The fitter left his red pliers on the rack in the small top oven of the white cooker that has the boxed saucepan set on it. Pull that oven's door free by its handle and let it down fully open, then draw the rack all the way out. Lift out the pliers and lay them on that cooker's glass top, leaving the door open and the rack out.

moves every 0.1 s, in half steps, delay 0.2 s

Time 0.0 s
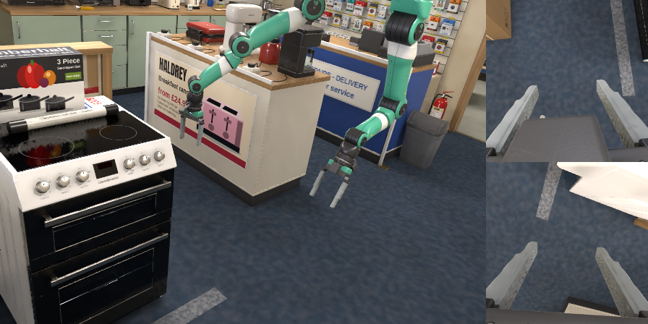C527 R466689659499600500415499553080e507582668 L594688566466588466430500572080e655611627

hold
L495494496501496503500
L485484488501490509500
L472470477503480516500
L462456469502472522496
L458446463503468527500
L456442462504466529500
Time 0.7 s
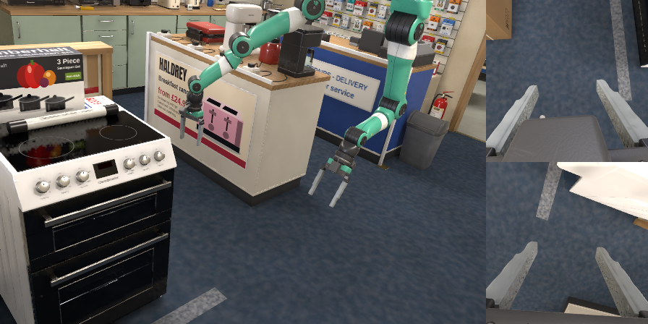C527 R466690659498600500415499553080e507582668 L591685564463586465425495566076e655611626

L456440462505466532500
L456440464505468532496
L459438468507468533500
L461436468507468533500
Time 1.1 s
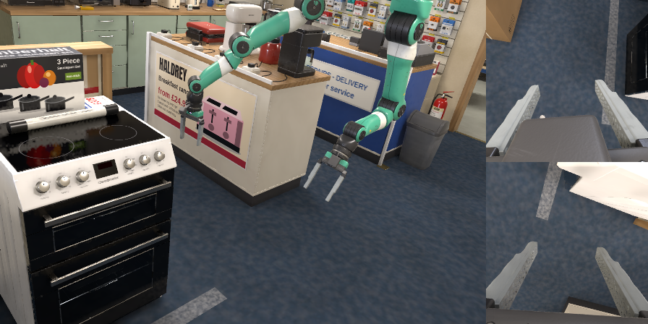C527 R466690659498600500415499553080e507582668 L585676558457581459416482552076e654612624

L461434468509470533500
L462434471509470533497
L464434472509472533500
L465434474508472535500
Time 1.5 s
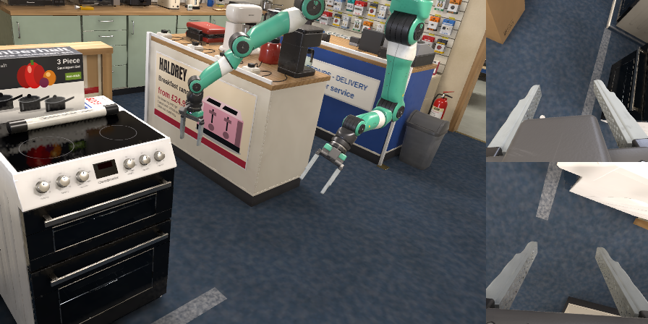C527 R466690659498600500415499553080e507582668 L577664552450573453414461532069e651613622

L467432475510474536500
L468430477512474536497
L470430478512474536507
L471430481512476536500
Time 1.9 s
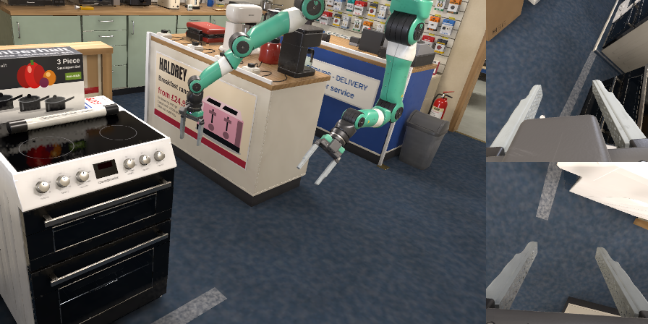C527 R466690659498600500415499553080e507582668 L571654548445566449419444517069e650613621

L473430481512476536500
L474428484514478537497
L476428485514478537507
L478426485515480540505
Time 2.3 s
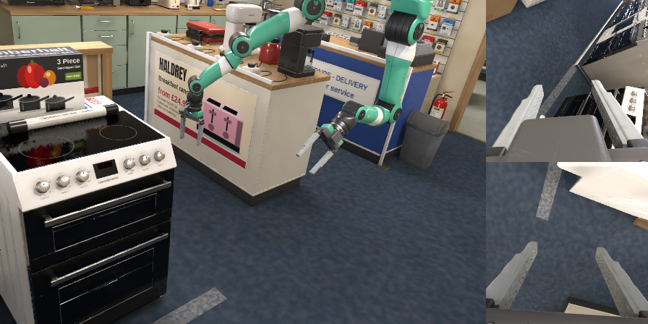C527 R466690659498600500415499553080e507582668 L566642544439557445431427500066e649614619

L479428488515480540500
L483428489515482540500
L484434492515484535500
L488444493512488530500
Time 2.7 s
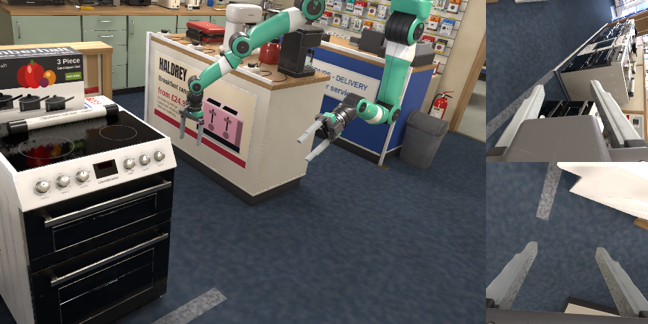C527 R466690659498600500415499553080e507582668 L562627542434546441454413484061e647614617

L491462497509492521500
hold
L498492499501498503503
hold
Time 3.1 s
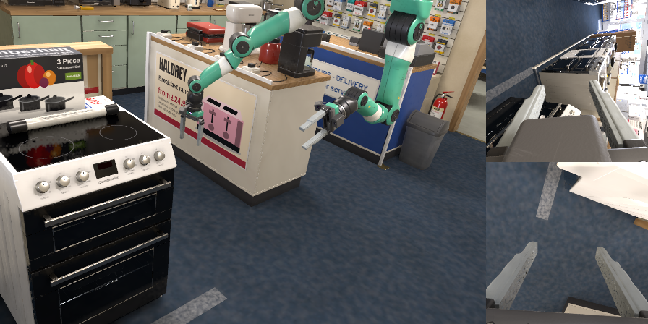C527 R466690659498600500415499553080e507582668 L560619541431540439470408474061e645614616

hold
L500500500500500500496
hold
hold
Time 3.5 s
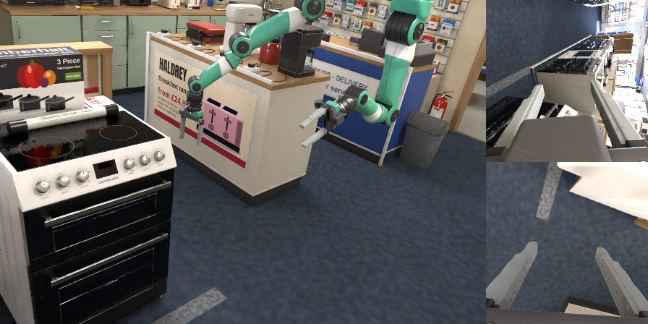C527 R466690659498600500415499553080e507582668 L560618541431539439471408474064e645614616

hold
B502502496
B504506490
B507510482
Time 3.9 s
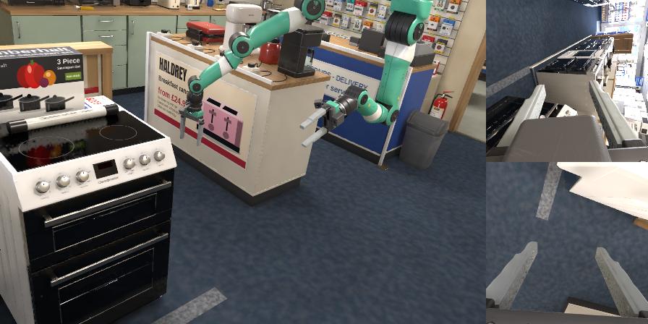C527 R466690659499600500415499553080e507582668 L560618541431539439471408474060e645614616

B510514475
B513518468
B516521462
B519524456
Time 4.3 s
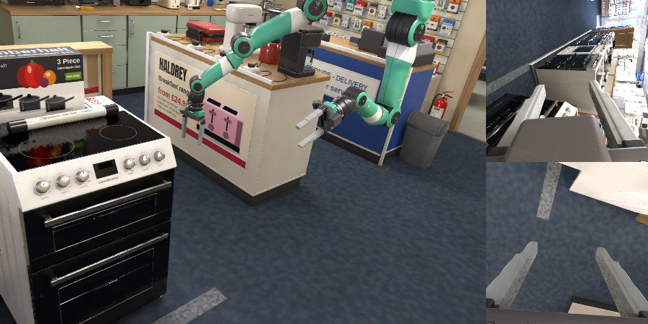C527 R467689661498600500418499557080e509582668 L555618538428539443469408475060e645614609

B521527450
B524531444
B526533439
B528536434
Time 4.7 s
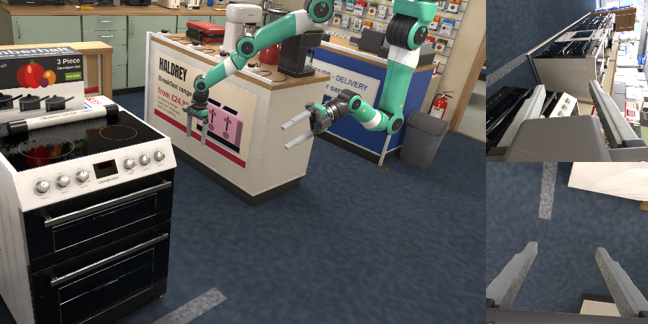C527 R473690667498600500427499568080e515582667 L541618532421539454466408480060e639614585

B530538430
B532540426
B534541423
B535542420
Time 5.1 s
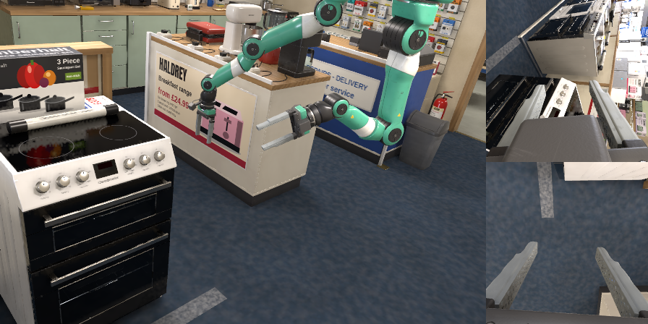C527 R480690671498600500440499580080e521582665 L524618527414539468463408486060e631614566

B536544418
B537545416
L500500500 B538545415
B538545415
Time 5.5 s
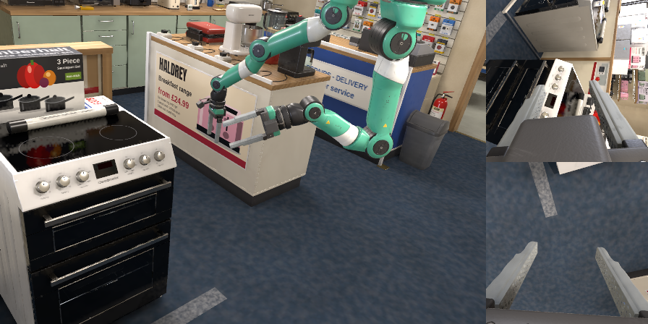C527 R492690677498600500464499593080e531582658 L496618525408539492461408497060e606614531

B537546415
B537545415
B537544417
B536543419
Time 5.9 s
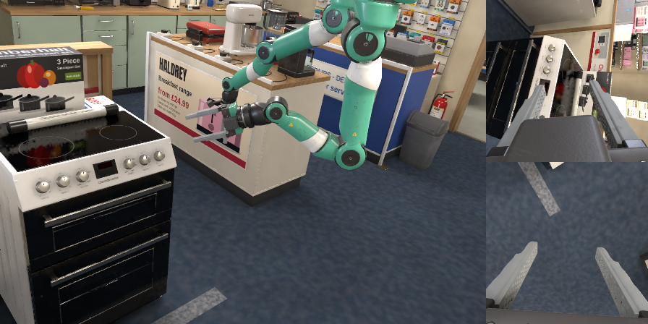C527 R503690678498600501485499599080e536582653 L473618530409539513461408506060e586614513

B534542421
B533541424
B531539428
B529537432
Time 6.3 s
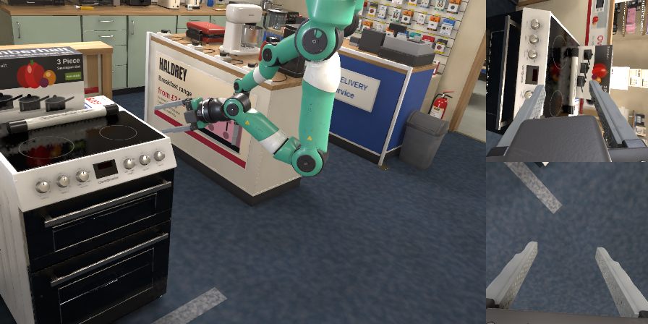C527 R515690677499600501510499600080e541582645 L450618541415539535464408515060e555614497

B527534436
B525532441
B523529447
B520526453
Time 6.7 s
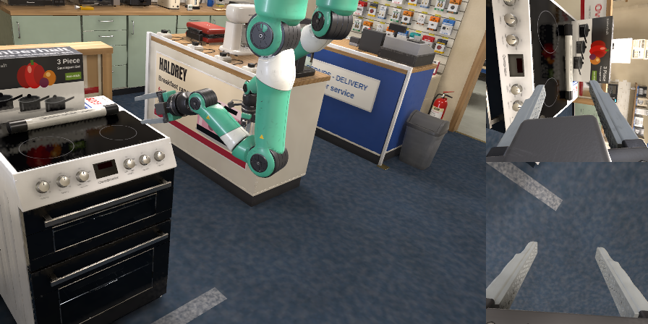C527 R526690674499600501532499595080e543582635 L431618556425539553468408523060e521614489

B517522459
B514519465
B512516472
B509512479
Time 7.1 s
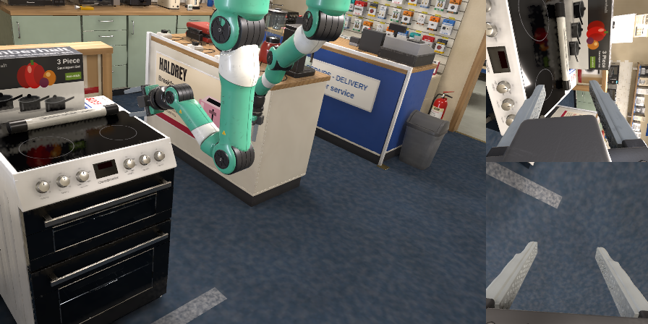C527 R532690670499600501545499589080e544582630 L422618566433539563471408527060e503614488

B506508486
B503504492
hold
hold
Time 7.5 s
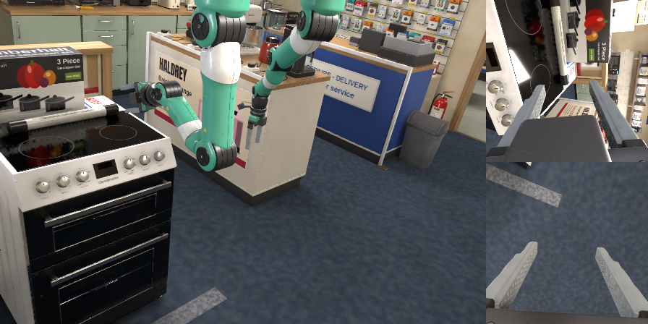C527 R534690669499600502550499587080e544582629 L418618571437539567473408529060e497614488

hold
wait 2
R500504500e500504500 L500504500
R500510500e500510500 L500510500e500510500
R500518500e500518500 L500518500e500518500
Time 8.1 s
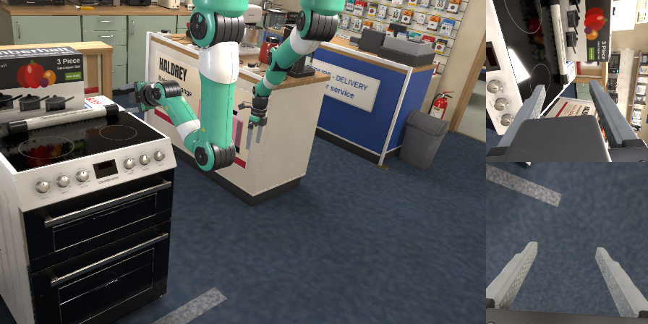C527 R534690669500600501550499587080e544583628 L418618572437539567473408529060e496614488

R500526500e500526500 L500526500e500526500
R500534500e500534500 L500534500e500536500
R500542500e500542500 L500542500e500544500
R500550500e501554496 L500550500e500548500
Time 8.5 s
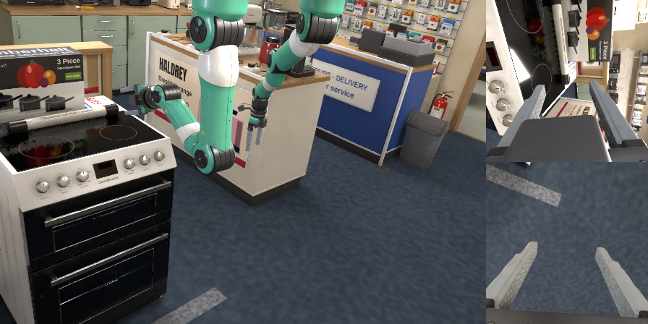C527 R534693669500600502550499587080e544587628 L418621572437539567473408529060e496618488

R500556500e504574484 L500556500e501550498
R500564500e507594469 L500562500e503550497
R500562500e506584477 L500562500e503552499
R500560500e502568488 L500558500e501554498
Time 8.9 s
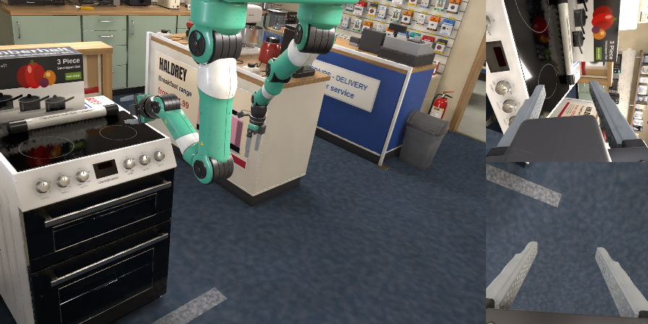C527 R534700669500600501550499587080e544594627 L418629572437539567473408529060e496625488

R499556502e501558498 L500556500e500554500
R499558502e501558498 L500556500e500554500
R499556502e500556500 L500556500e500556500
R499558502e501560496 L500558500e500556500
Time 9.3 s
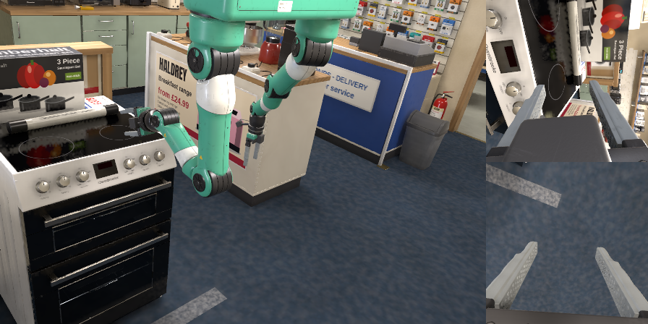C527 R534712669500600502550499587080e545610624 L418641572437539567473408529060e496637488

R499558502e501558498 L500556500e500556500
R500558500e501558498 L500558500e500556500
R500558500e500556500 L500556500e500556500
R499558502e500556500 L500558500e500556500
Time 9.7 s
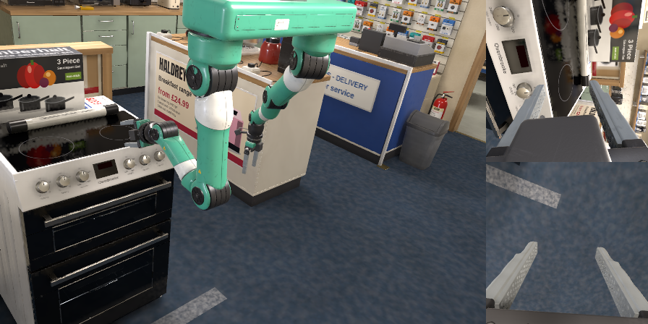C527 R534721669500600502550499587080e545618624 L418650572437539567473408529060e496644488

R500558500e501558498 L500558500e500556500
R500556500e499552502 L500554500e500556500
R500556500e500554500 L500556500e500554500
R499558502e501556498 L500556500e500554500
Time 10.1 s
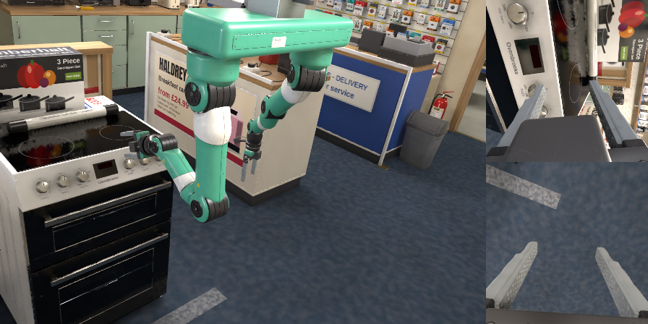C527 R534732669500600502550499587080e545630624 L418661572437539567473408529060e496657488

R499556502e500554500 L500556500e500556500
R500556500e500554500 L500556500e500556500
R499556502e501556498 L500556500e500554500
R500558500e501560496 L500558500e500554500
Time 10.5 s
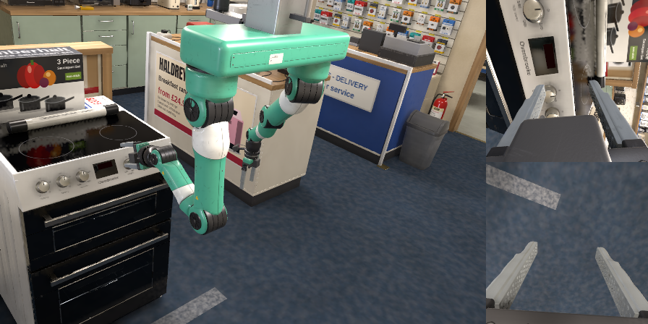C527 R534741669500600502550499587080e545638624 L418669572437539567473408529060e497664488

R500560500e501560496 L500558500e500556500
R500560500e501558498 L500558500e500556500
R499558502e500556500 L500556500e500556500
R500556500e499554502 L500556500e500556500
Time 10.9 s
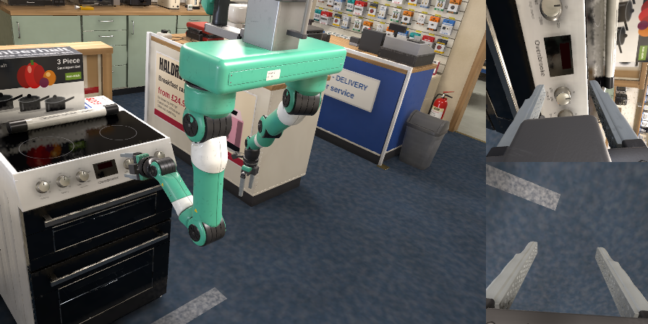C527 R534751669500600502550499587080e545648624 L418679572437539567473408529060e496674488

R500556500e499552504 L500554500e500556500
R500556500e500554500 L500556500e500556500
R499558502e501558498 L500558500e500554500
R499558502e501558498 L500558500e500556500
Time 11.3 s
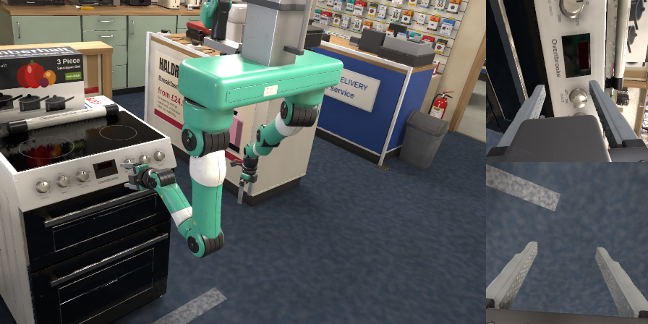C527 R534761669500600502550499587080e545657624 L418689572437539567473408529060e496684488

R500556500e500554500 L500556500e500556500
R500556500e500556500 L500556500e500554500
R499556502e500554500 L500556500e500554500
R499556502e499554502 L500556500e500556500
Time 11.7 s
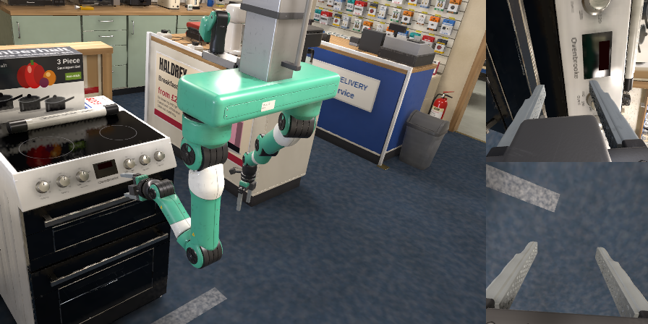C527 R534770669500600502550499587080e545667624 L418699572437539567473408529060e496694488

R500556500e499552504 L500556500e500556500
R500552500e499544508 L500552500e499556502
R500548500e495528519 L500546500e497554501
R500540500e494512528 L500540500e497550503
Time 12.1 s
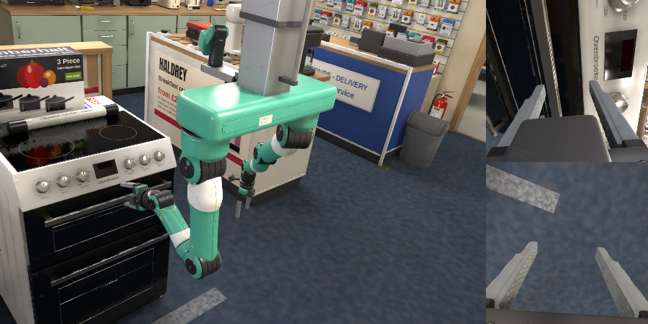C527 R534780669500600502550499587080e545677625 L418709572437539567473408529060e496704488

R500532500e496512522 L500532500e497540503
R500524500e498514510 L500524500e499528502
R500516500e499514502 L500516500e500516500
hold
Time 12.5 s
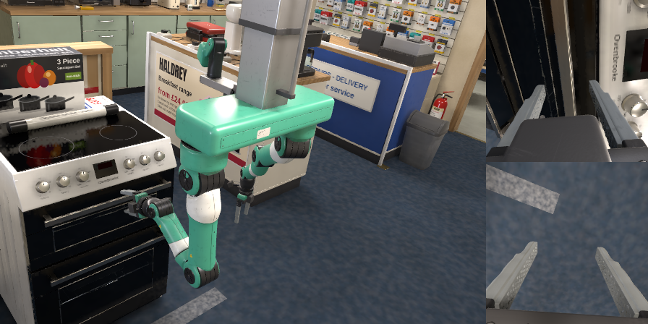C527 R534788669500600502550499587080e544681628 L418716572437539567473408529060e496712488

hold
hold
hold
L490502505500500500495
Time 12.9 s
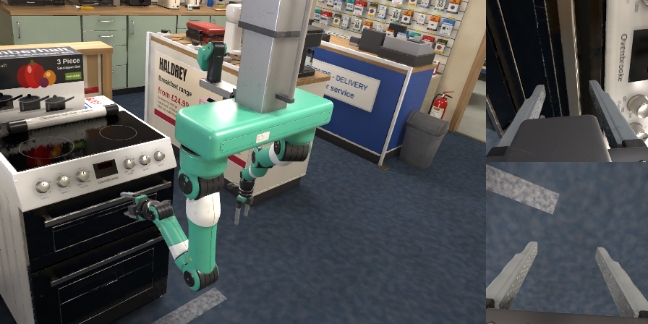C527 R534789669500600502550499587080e544682629 L418718572437539567473408529060e496714488

L476502512502498501486
R500500500 L463504520500496500500
L454506526498496499496
L455512528
L462516528497498497500
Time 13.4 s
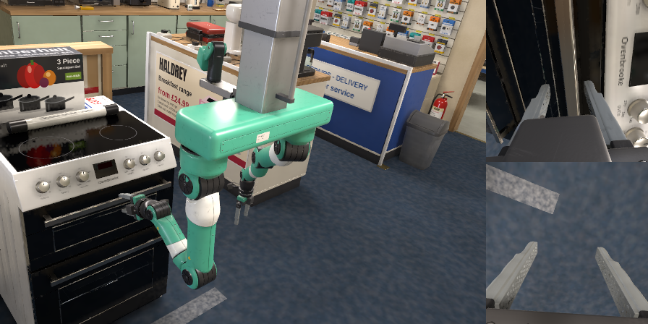C527 R534790669500600501550499587080e544682628 L415718573436539567473408528046e494715491

L475514523
L486510514
L495506507500500500500
hold
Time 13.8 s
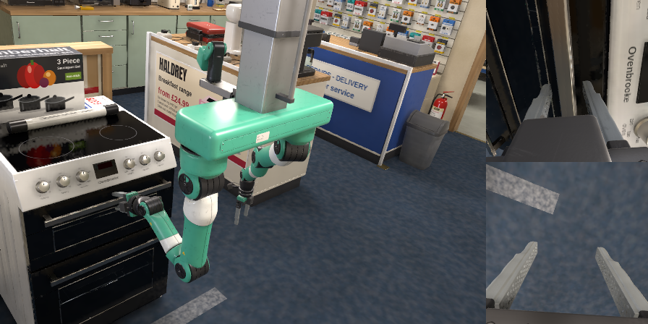C527 R534789669500600502550499587080e544682629 L408720578436541565471409529042e488715497

hold
L500500500500500500460
L500500500500500500460
L500500500500500500460
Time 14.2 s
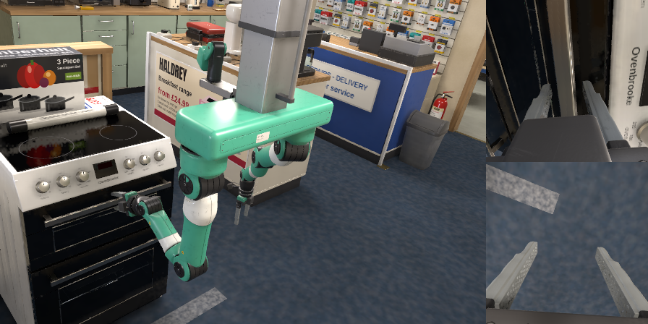C527 R534789669500600501550499587080e544682629 L408721579436541565471409529042e487715497

L500500500500500500466
hold
hold
hold
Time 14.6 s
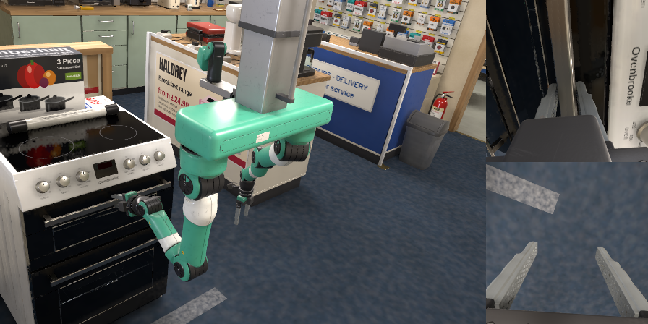C527 R534789669500600501550499587080e544682629 L408721579436541565471409529024e487715497

hold
L504502495
L510504489
L520510480502500501500
L531514469502500501500
L542524456502500501500
L552532447500500500506
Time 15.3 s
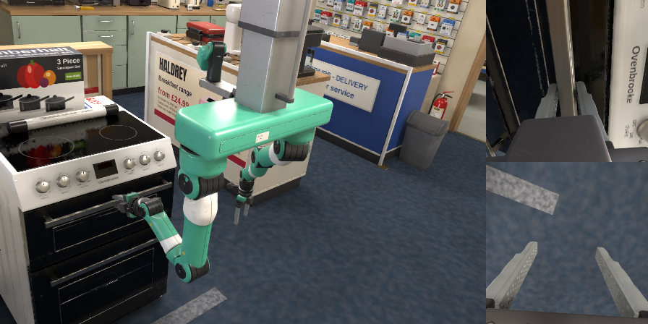C527 R534789669500600502550499587080e544682629 L409721578435539566473408528024e489715496

L559544439502500501500
L562556436502500501500
L562568436501500503508
L562580438502500501507
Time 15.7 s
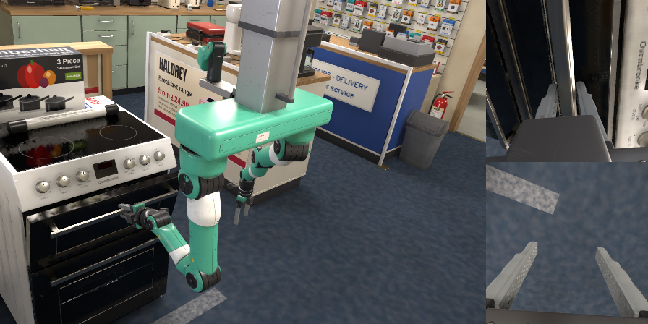C527 R534789669500600501550499587080e544682629 L418727568434535567475406525023e501713483

L555590444502500501500
L551596449501500503500
L544600457505500504500
L538602461505500504514
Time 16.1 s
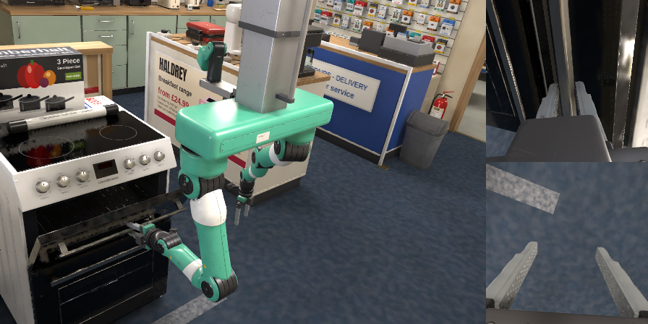C527 R534790669500600501550499587080e544682629 L428740558434533567477406524022e511708473

L531606467505500504500
L525608473505500504500
L518606481503500503485
L512604490503500503500
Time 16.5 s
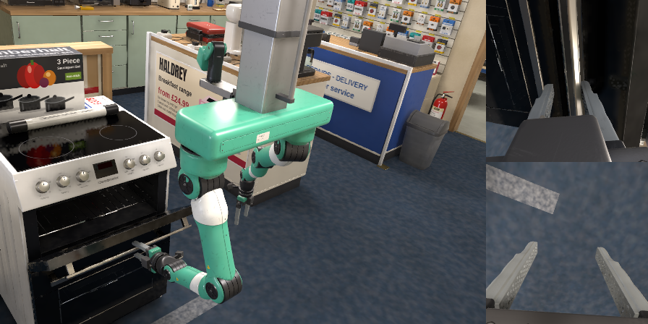C527 R534790669500600501550499587080e544682629 L434757552433528568480404520037e512708473

L506594496503500503500
L502584501503500503500
L497568501
L496556505500500500500
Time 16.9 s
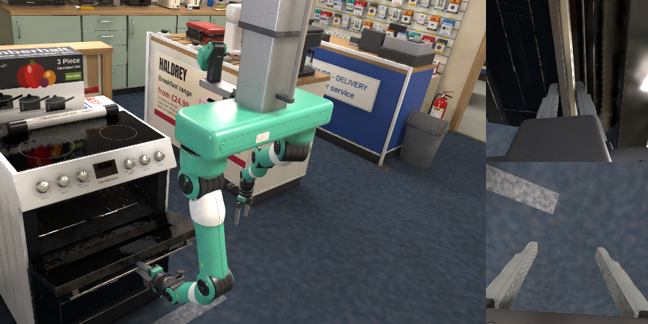C527 R534790669500600502550499587080e544682629 L436772550432525569482403518022e507711477

L496542505500500500500
L497532503
hold
hold
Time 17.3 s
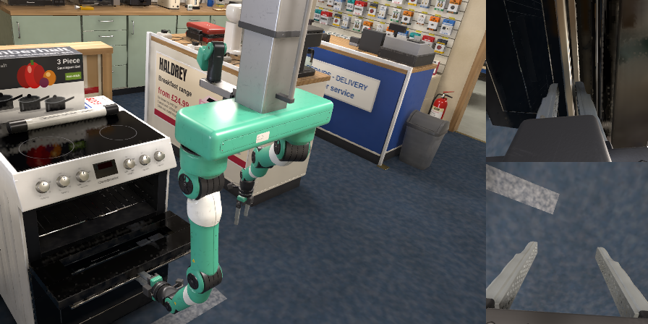C527 R534789669500600502550499587080e544682629 L435781551432524569484403517022e499714486

hold
hold
L510508491492500493500
L521508478486500486515
L541504460477500476500
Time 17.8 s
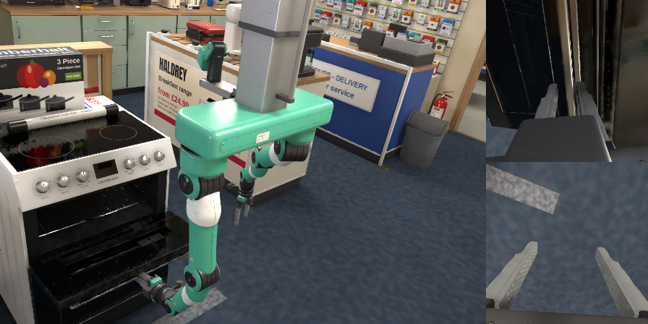C527 R534790669500600501550499587080e544682629 L435782551432522570484403516024e497714488

L559502439470500472503
L573496425467500469500
L566482431469500469500
L552456447474500473500
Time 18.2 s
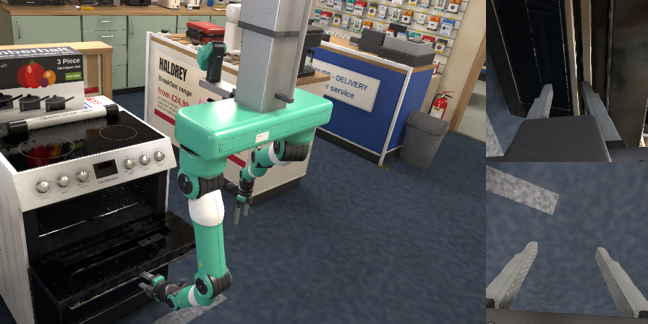C527 R534789669500600501550499587080e544682629 L441782545436539566473408528035e506711479

L535424464482500480500
L518396481489500490500
L504382495
L490378511
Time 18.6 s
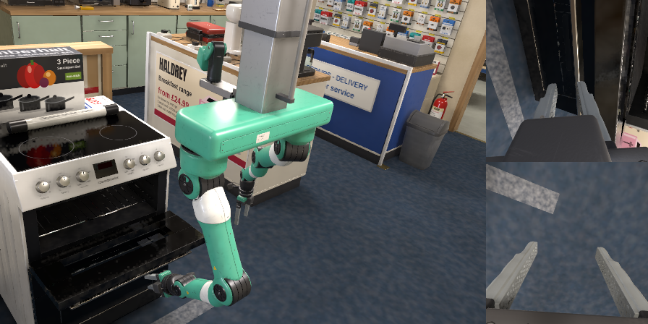C527 R534789669500600501550499587080e544682629 L449774536443558558459419541027e518703466

L475384527503500503505
L451408550504500506500
L431434570506500507503
L417462586508500507500
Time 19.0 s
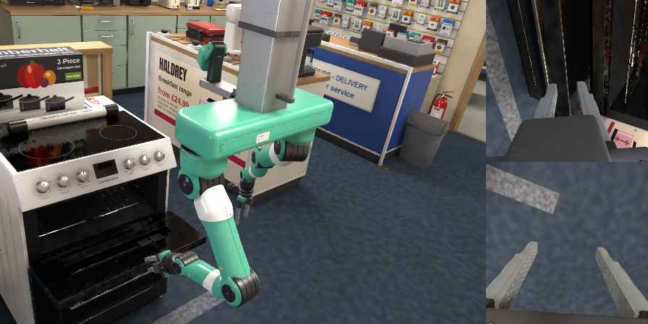C527 R534789669500600501550499587080e544682629 L447753538443559558459419542027e523697461

L411478591508500507500
L410488593508500507500
L411490591508500507503
L411490591508500507500
